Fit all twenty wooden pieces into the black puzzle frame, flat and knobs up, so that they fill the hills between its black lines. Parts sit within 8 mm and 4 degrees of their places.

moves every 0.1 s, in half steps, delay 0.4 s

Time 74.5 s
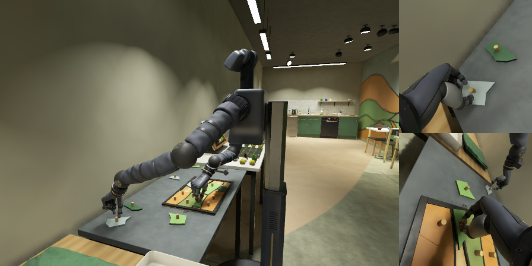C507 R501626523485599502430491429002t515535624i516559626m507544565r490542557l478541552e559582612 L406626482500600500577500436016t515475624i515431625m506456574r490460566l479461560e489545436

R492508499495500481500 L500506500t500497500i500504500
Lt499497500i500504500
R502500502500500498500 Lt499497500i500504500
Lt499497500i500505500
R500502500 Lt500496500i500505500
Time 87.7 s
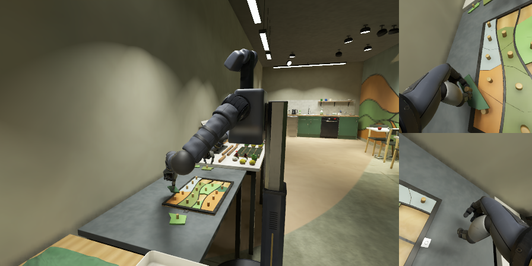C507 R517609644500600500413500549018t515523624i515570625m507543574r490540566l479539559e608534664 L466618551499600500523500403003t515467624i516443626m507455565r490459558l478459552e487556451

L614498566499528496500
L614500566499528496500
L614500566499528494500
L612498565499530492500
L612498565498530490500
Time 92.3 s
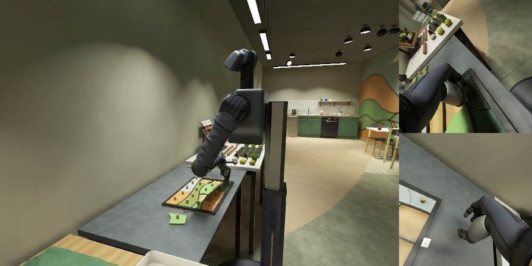C507 R517609644500600500413500549018t515523624i515570625m507543574r490540566l479539559e608534664 L547629599498600502453501412003t515468624i516443626m507455565r490459558l478459552e503576505

R491500520500498502500 Lt500502500i500498500
R488500528 L500498498t500503500i500497500
R484502537500498500500 L500482498t500504500i499497500
R481504544500496500500 L495464493500504500500t500507500i499491500m500500502r500500502l500500502
R478506550500496500500 L479452469500514500500t500507500i499489499m500502504r500500503l500500503
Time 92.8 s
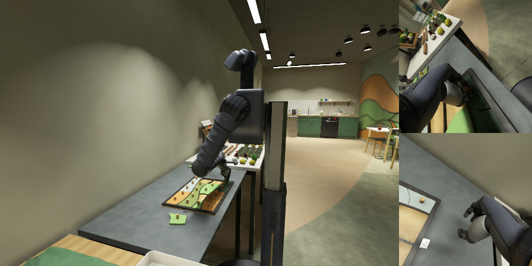C507 R517609645500600500413500549018t515523624i515570625m507543574r490540566l479539559e608534664 L547629599498600502453501412004t515468625i516443626m507455565r490459558l478459552e504577505

R475508557500496500500 L460450444498524498500t501504500i500491499m500501503r500501503l501502505
R471510559500496500500 L444468416498534498500t500501500m500502505r500500502
R471510559500496500500 L432488398498542498500i500499500r500500502
R473512559500494500500 L427498390498546498500m499500505r500500502l500500502
R473512559 L427500390496548499500r500500502l500500502
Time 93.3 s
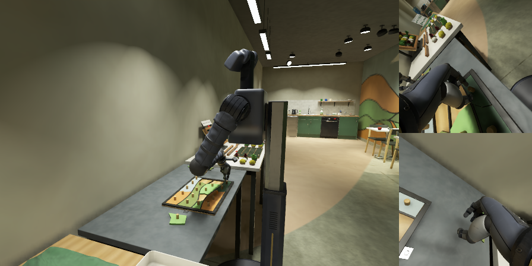C507 R512610656500600500412500547018t515523624i515570625m507543574r490540566l479539559e606531666 L545623596497600502449501414015t515475625i515434626m507456566r490459560l478459554e499575503

R473514559500496502500 L427500388496548499500r500500502
R474514561500496502500 L427500390497548496500m500499502r500500502
R474512561502496500500 L427502388498548498500r500500502
R473512559502494500500 L427500388498548498500
R473512559 L427500388498548498500
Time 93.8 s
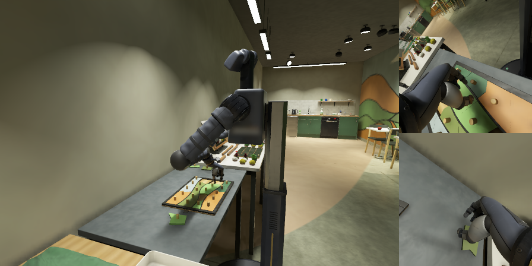C507 R505613672500600500410500543018t515523624i515570625m507543574r490540566l479539559e601533667 L528619570498600501421499439018t515476625i515430625m506457573r490459563l479461558e479560484

R473510559500496502500 L427502390498546500500
R477508557500496500500 L427502390498546500500r500501501
R478508552500496500500 L427500388498548500500
R480506548500496500500 L427500388498548498500e499456456
R481504542502496502500 L427502388498548498500e499458460
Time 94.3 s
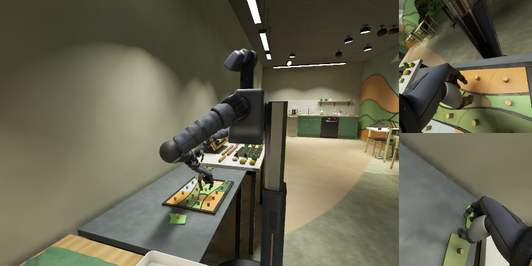C507 R497617688500600500408500539018t515523624i515570625m507543574r490540566l479539559e593538667 L508618540500600500402500479018t515476625i515430625m506456574r490459565l479461559e473547464

R483508535 L430502394498546500500e504464461
R488516526500498500500 L435502399498542500500e508470464
R493518517 L446508416498536500500
R496518511 L457516436498528500500
R499516506 L473524462498516500500
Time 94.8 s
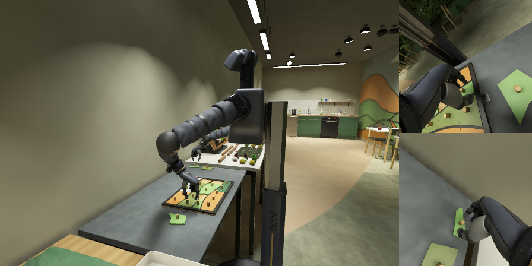C507 R491619702500600500406500535018t515523624i515570625m507543574r490540566l479539559e583542667 L489618510500600500402500522018t515476625i515430625m506456574r490460566l479461559e473535450

R498512502 L487526482498508500500
R500506502 L497518494
hold
hold
hold
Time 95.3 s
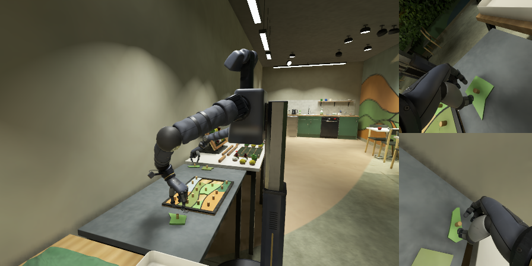C507 R489623706500600499406500534018t515523624i515570625m507543574r490540566l479539559e577545665 L476622491500600500413500549018t515476625i515430625m506456574r490460566l479461559e475531444

R500510500t500503500i500497500 L500510500t500495500i500504500
R500520500i500496500 L500522500t500494500i500505500
R498526500t500503500 L500528500t500494500i500505500
R498526500t500503500i500496500 L500528500t500495500i500505500
R500520500i500496500 L500522500t500495500i500505500
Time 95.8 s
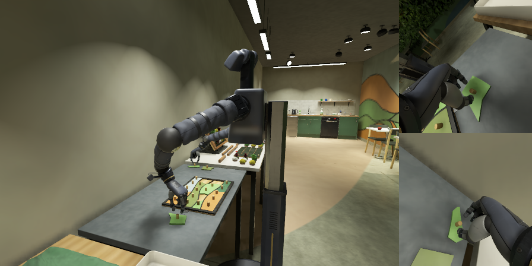C507 R489624707500600500406500535018t515523624i515570625m507543574r490540566l479539559e577546665 L476624490500600499413500550018t515476625i515430625m506456574r490460566l479461559e475532445

R502512500t500503500i500496500 L500512500t500495500i500506500
Ri500496500 L500504500t500495500i500506500
R500502500t500503500i500496500 Lt500495500i501506500
Rt500503500i501496500 Lt500497499i500503499
Ri501495500 Lt501493497i501507497m500500498r500499498l500500499
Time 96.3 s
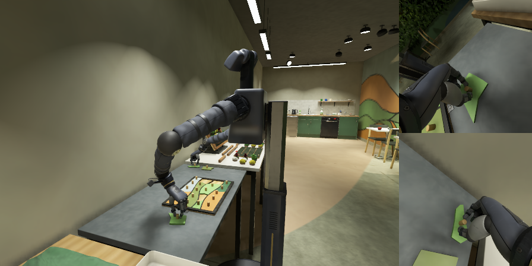C507 R489630707500600500406500535011t515528624i515565625m507543574r490540566l479539559e574549662 L476631490500600499413501550006t515467625i515437626m506456574r490460566l479461559e475536447

Rt500503500 Lt501492497i501508497m500500497r500500497l500500497
Rt500503500i500495500 Lt501491497i502509497l501500497
R500496500t499500500i500499499 Li501508498m500500497r500500497
R502484498t500504499i500495498m500500499r500501499l500500499 Lm500500497r500500497l501499498
R501466494500498500500t501506498i501494497m500500497r500500497l500500497 Lm500500497r500500497l500500498
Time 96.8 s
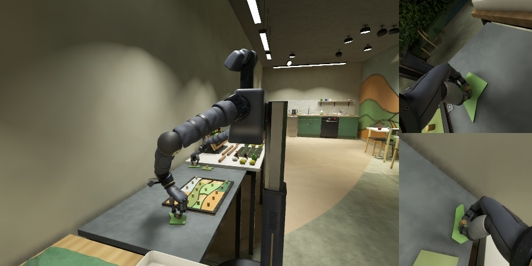C507 R489631707500600500406500535005t515531624i516559626m507543574r490540566l479539559e573550662 L476631490500600499413500550002t515465624i516441625m506456574r490460566l479461559e475536448

R504442475502494500500t501508498i501494498
R506430450500488500500t501507498m500500497r500500497 Lm500500497r500500497l500500498
R510454415500480500500m500500497r500500497l501501498
R512484389500474500500m500500497l501501498
R512500374500472498500m500500497r500500497l501501498e535480506 Lm500500497r499499499l500499499
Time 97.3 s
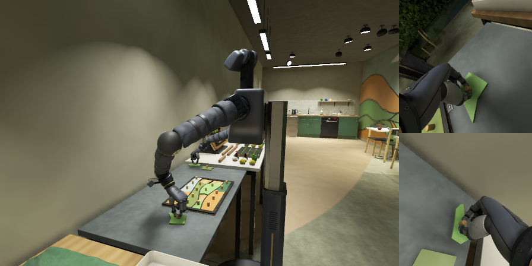C507 R489626706500600500406500534003t515532624i516557625m507543572r490540564l479539558e576548663 L476631490500600499413500550002t515465624i516441626m506456569r490460561l479460555e475536448

R512500374498472500500m500500497l500500498
R514502374498472500500
R514502374500472498500m500500497r500501498l500501498 Lr500498499
R514500374500470498500
R514500374498470500500
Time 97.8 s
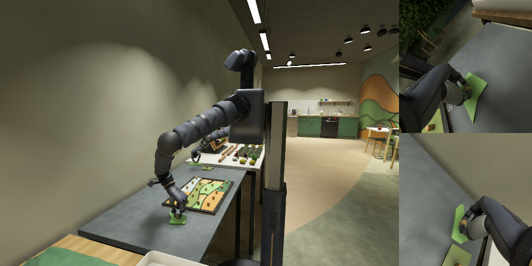C507 R492618680500600501401500513003t515533624i516557625m507544568r490540560l479540554e588539667 L476631490500600499413500550002t515465624i516441626m506455566r490460558l479460553e475536448

R512500374498472500500m500501499r500502499
R514502374498472498500
R514500376500472500500
R512500376500472500500
R512500376498472500500
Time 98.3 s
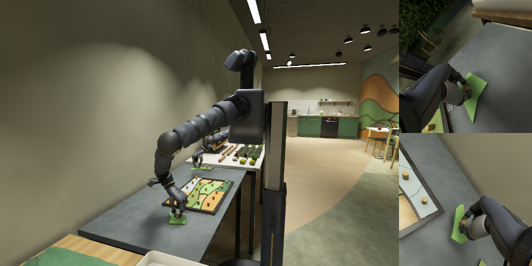C507 R496618646500600501401500486003t515533624i516557625m507544565r490541558l479541552e592540666 L476631490500600499413500550002t515465624i516441626m506455565r490458558l478459553e475536447

R512500376498470500500
R512500376500470498500
R512500376499472496500
R512500374499472494500
R510498375497472494500
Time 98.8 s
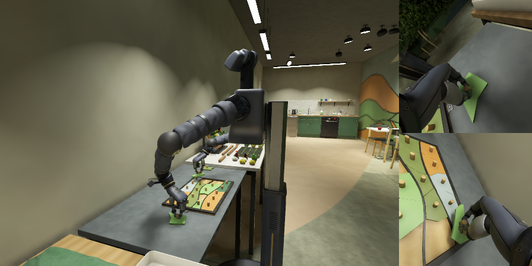C507 R499618612500600500408500461003t515533624i516557625m507545564r490543557l479541552e590551661 L476631490500600499413500550002t515465624i516441626m506456565r490458558l478459553e475536447

R510498375497472492500
R510500377497472492500
R509500383497474492500
R509502393497476492500
R507518418497480492500
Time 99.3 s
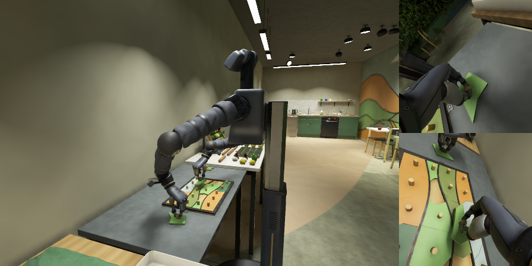C507 R503618578504600500422503438003t515533624i516557625m507545564r490543557l479541552e579565649 L476631490500600499413500550002t515465624i516441626m506455565r490458558l478459553e475536447

R503534447499486492500
R502536473499494494500
R502528489
R502516498498500498500
hold
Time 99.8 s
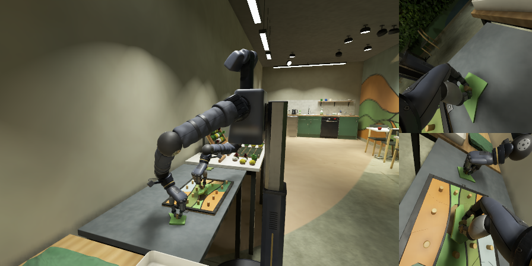C507 R505621550511599500438507422003t515533624i516557625m507545564r490543557l479541552e565576633 L476631490500600499413500550002t515465624i516441626m506455565r490458558l478459553e475536447

hold
R496502501
R492504501
R492506501
R494510501498500502500
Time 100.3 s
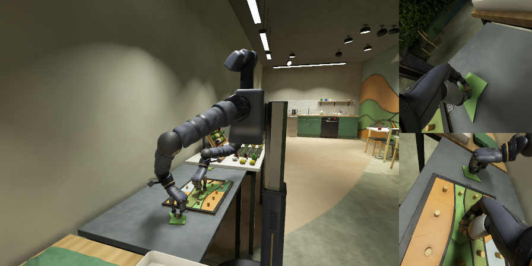C507 R506626548514599499439508421003t515533624i516557625m507545564r490543557l479541552e563577629 L476631490500600499413500550002t515465624i516441626m506455565r490458558l478459553e475536447

R502514500500500514500
R510514498502500526500
R510508498501500520500
R506504499501500508500
R500500500
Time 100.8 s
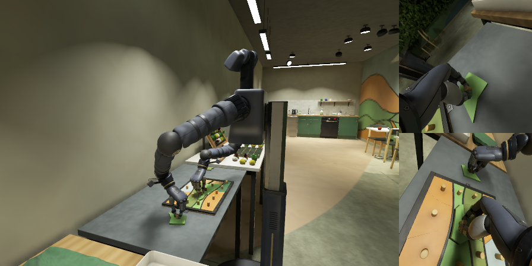C507 R504628548512599498439506421003t516533624i516557625m507545564r490543557l479541552e563577629 L476631490500600499413500550002t515465624i516441626m506455565r490458558l478459553e475536447

hold
Rt500505499i500496499 L500498500
Rt500502500i500498500 L502488500
Rt500499500i500501500 L503472504
Rt500498500i500502500 L506452511502496500500e496474488
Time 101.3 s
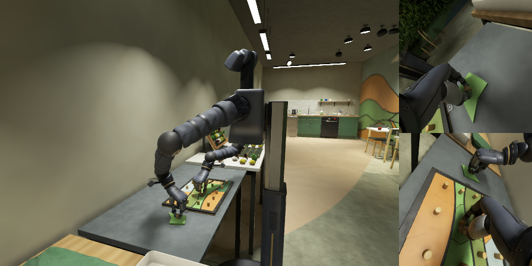C507 R505629548501600500439500421003t515533624i516557625m507545564r490543557l479541552e569578629 L476631490500600499413500550002t515465624i516441626m506456565r490458558l478459553e475536447

R500498500t500496500i500503500 L510442523502492500500
R500482502500502500500t500496500i499504500 L522450549500484500500
R502464510500508500500t500493500i499509500m500501503r500500503l500498502 L537468577500476500500
R505454540500526500500t500495500i499508500m500501504r500500504l501498503 L544486592500472500500
R508452572500548500500i500507500m499500505r500499503l500498506 L546496596500470500500
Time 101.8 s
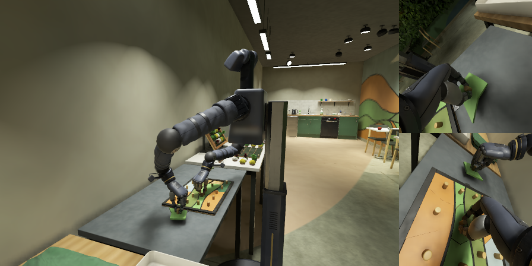C507 R505629548501600500439500421006t515531624i516559625m507545564r490543557l479541552e568578629 L476623492500600500412500548002t515465624i516441626m506455565r490458558l478459553e474533446

R509468602500570500500i500503500m499498506r499499502 L546498598500470500500e486526551
R510490622500586500500r500497504 L548500595502470500500e488526553
R512500632502592502500m500499504l500500502 L546500596502470500500e492526552
R512500632502594502500r500499503 L546500596502470500500e497530553
R512500632502594500500m500500502r500500502 L544498596502470500500e497528555
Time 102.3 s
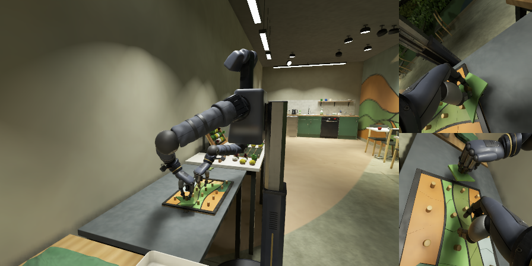C507 R506619559500600499420500440018t515524624i515569625m506545569r490542561l479539556e576577633 L487618514500600500404500526002t515465624i516441626m506455565r490458558l478459553e472536453

R510502632502594500500e552500471 L544500594502470500500
R510502632502592500500e535504466 L544500594502470500500
R512502632502592500500r500501501e520512460 L544500596500470500500
R512502634502594500500e501520455 L546498596500470500500
R510502634502594500500e481526457 L546498596502470500500
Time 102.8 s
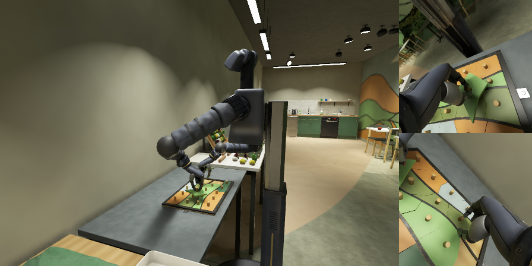C507 R509619594500600499402500520018t515524624i515570625m506543574r490540565l478539559e601574631 L499617540500600500400500498002t515465624i516441626m506455565r490458558l478459553e470543468

R512502632502594498500e461528460 L544498594502470500500
R510500632502594498500e442528467 L544500594502470502500
R510500632502594500500e425526478 L546500596503470504500
R510502632502594500500e413522490 L546498596503470506500
R510502632500594498500e399514504 L544498594503470506500
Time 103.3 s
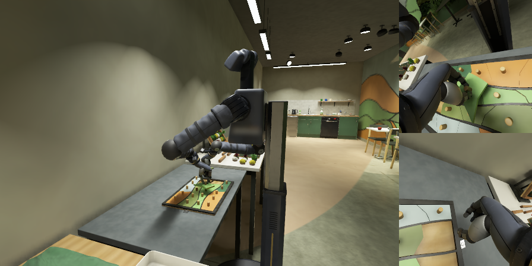C507 R511619630499600499452500588018t515524624i515570625m506543574r490540566l478539559e605577622 L511617566500600500404500471002t515465624i516441626m506455565r490458558l478459553e471550486

R509500630500592498500e389502518 L543500590505470505500
R508500624500588500500e389490530 L540504581505474505500
R509502616500584500500e393478540 L534508569505478505500e544526547
R508508598500570498500 L522522549505484505500e549538526
R504514574500554498500 L513534528503490506500e541532514
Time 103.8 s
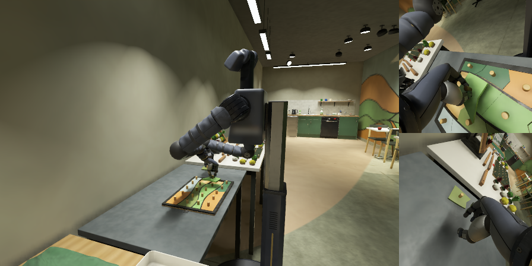C507 R514619666499600500536500593018t515524624i515570625m506543574r490540566l478539559e585583618 L523617592497600501417498445002t515465624i516441626m506455565r490458558l478459553e477555505

R501522544502532500500 L506532511503496506500e529522503
R499524518502514500500 L502524502e520518497
R501516504 L500514498
hold
Lt501492498i501509497
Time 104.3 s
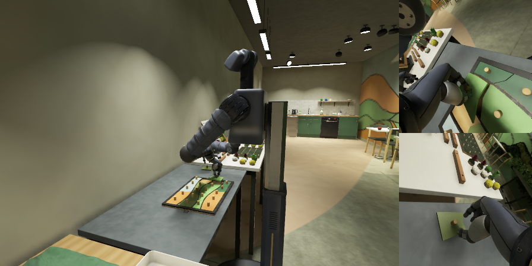C507 R516621692500600499585501553018t515524624i515570625m506543574r490540566l478539559e559577627 L530622607492600503426496432002t515465624i516441626m506455565r490458558l478459553e488562516

hold
R500502498t500503500i500496500 L500500500500498500500
R498512498t500504500i500495500 L500504500502498498500
R496522499t500504500 L502508500503498495500
R496526499t500504500i500495500 L504510499503498495500
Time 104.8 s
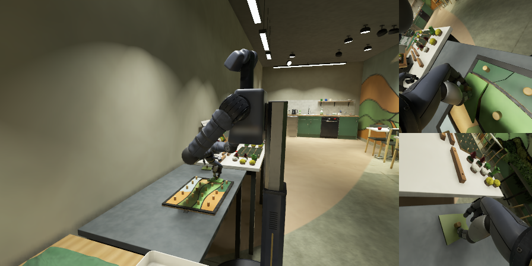C507 R516624693500600500587500550018t515524624i515570625m506543574r490540566l478539559e556576629 L530625607491600503426496433002t515465624i516441626m506455565r490458558l478459553e491564516

R498526500t500503500i500495500 L506510499501498496500
R500520500t500503500i500495500 L500514500496500490500
R500512500t500503500i500495500 L494518503495500483500
R500506500t500503500i501495500 L494512503496500487500
Rt500503500i501494500
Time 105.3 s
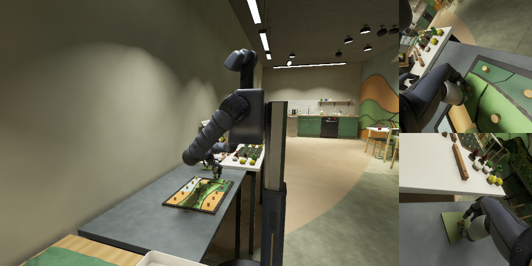C507 R515629693500600500586500550010t515529624i515564626m506543574r490540566l478539559e556576628 L531627607494600505427499431002t515465624i516441626m506455565r490458558l478459553e491565515

Rt500504500
Rt500502500i500496499
Rt501507498i501493497m500500497r500500497l501501498
hold
R500490498t500509497i501491497m500500497r500500497l501500497 Lt501496499i501504499
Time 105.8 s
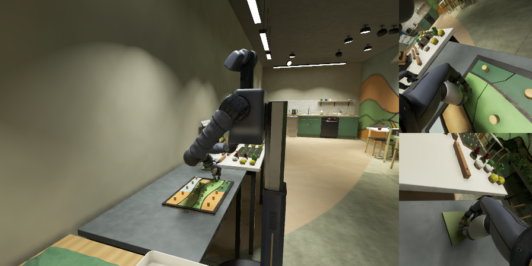C507 R515631693500600500586500550004t515532624i516558626m506543574r490540566l478539559e555576628 L530629607503600502428504431002t515465625i516441626m506455565r490458558l478459553e493566516

R502472498t500509498m500500497r500500497l500500498 Lt499500500i500501500
R501450492500488500500m500500497r500500497l500500498 Lt500502500i500498500
R499432482500468500500t501508498m500500497r500500497l500500498 Lt500503500i500497500
R498442466500442500500 L500492498t500504500i499496500
R498472450500416500500m500500497r500500497l500501498e605522487 L499478496t500507500i499493500m500500502r500500502l500500502
R498494438500402500500e624514492 L494462487500492500500t500508500i499492500m500499504r500500503l500501504
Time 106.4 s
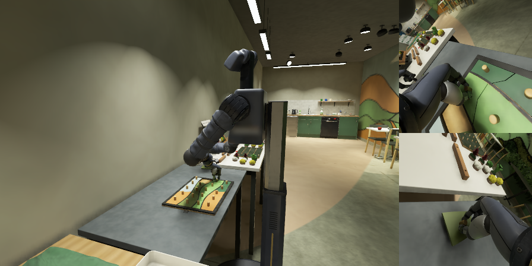C507 R515627693500600500586500551003t515533624i516557626m506543570r490540562l479540556e556576628 L530629607503600502428503431003t515466625i516440626m506456565r490458558l478459553e493566516

R498500436500398500500e628500499 L485448472498482500500m500500504r500500504
R496500438500396500500m500501498r499501499l500501499e623484510 L469452448498470500500m500499504r500500504l500500503
R496500438500396500500e617468523 L453472425498454502500m500502505r500500502l500500502
R496500436498396500500e609454537 L444490408496444501500r500500502
R496500436498396500500r500501499e598438551 L441494402496442501500m500501504r500500502l500500501
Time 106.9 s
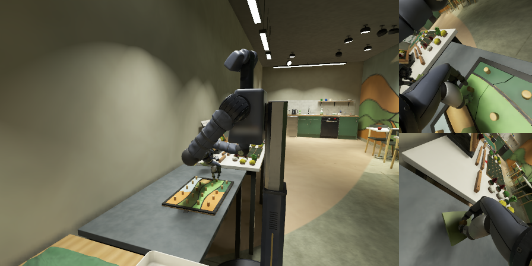C507 R515618681500600500534500594003t515533624i516557626m506544566r490540559l479541553e577580625 L529623605503600502431503428016t515474625i515432626m506455567r490458560l478460555e491565514

R498500438498398502500e581422564 L441492402498442502500l501500501
R498502438498398502500e561410577 L442490404498440502500r500501501
R496502438498396500500 L442490404498440502500r500501501
R494500440498396500500 L440490405498442500500l500501501
R495500442498402502500 L442490408498444500500r500501501
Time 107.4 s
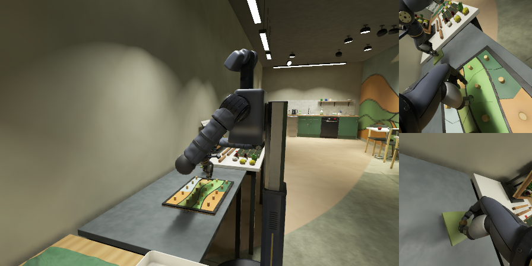C507 R514618664501600501442500581003t515533624i516557626m506545565r490542557l478541553e607571633 L515617583501600501470501405018t515476625i515430626m507457573r490458564l478460558e486567487

R497500448498410500500 L448492415498448500500
R499498456498418500500 L452492421498452500500r500501501
R498498462498424500500 L455492426498456500500
R498498464498426500500 L458492430498458500500
R495498460498424498500 L456490428500456500500
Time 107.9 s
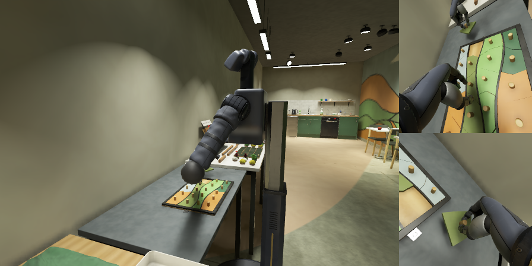C507 R513618646500600501400500501003t515533624i516557626m506545565r490542557l478541552e612545657 L500614558500600501523501403018t515477625i515430626m507457574r490459565l478461559e496567456

R494498450495412497500 L450490419500450500500
R492498440493402497500 L444490408498444500500
R494496436493398497500 L440490405498442500500
R494498438493398495500 L440492408500444502500e515456455
R493498442493402495500 L448494415500448502500
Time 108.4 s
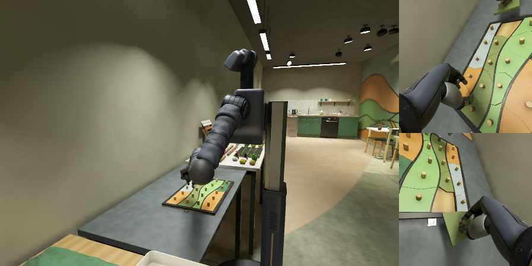C507 R513618634502600501425502433003t515533624i516557626m506545565r490542557l478541552e599534667 L488611537500600501562500421018t515477625i515430626m507457574r490460566l478461559e504561438

R492504449493412495500 L453496425498454500500
R494520461495434495500 L461498437498462500500
R496534474495456495500 L470498450500470500500
R500534488497476496500 L480500465500478500500
R501528496500490498500 L488500478498486500500
